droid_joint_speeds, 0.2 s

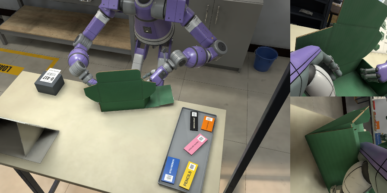R joints 65 34 -33 88 84 -71 -109, 569 -113 828, 58 26 -77, -47 88 -6, 7, tips 15 33 124, 21 56 126, 4 54 125, -12 54 121. L joints 48 55 -25 127 66 -49 63, 462 94 940, -6 -79 -61, -100 3 6, 45, tips 15 -17 124, 21 -77 125, 4 -77 125, -13 -78 122. Torso joints 390. Base. Camera 1414 398 1916, -64 -20 -74, -28 96 -2

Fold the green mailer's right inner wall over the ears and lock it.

[0.00, 0.00, 0.00, 0.00, 0.00, 0.00, 0.00, 0.97, -0.004, -0.007, 0.004, 0.000, 0.001, -0.002, 0.000, -0.007, 0.005, 0.000, 0.000, 0.000, 0.00, 0.00, 0.00, 0.00, 0.00, 0.00, 0.00, 0.53, 0.000, 0.000, 0.000, 0.000, 0.000, 0.000, 0.000, 0.000, 0.000, 0.000, 0.000, 0.000, 0.000, 0.000, 0.000, 0.00]
